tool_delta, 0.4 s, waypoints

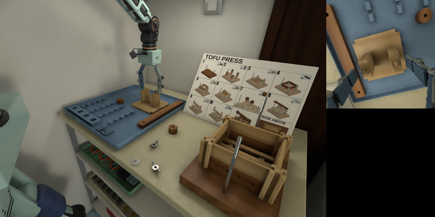R -59 280 753, 0 100 0, -77 0 63, 112. Base. Camera 382, 1 46 89, 100 -2 0

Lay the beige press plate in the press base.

R500500520500500500500 B500500500
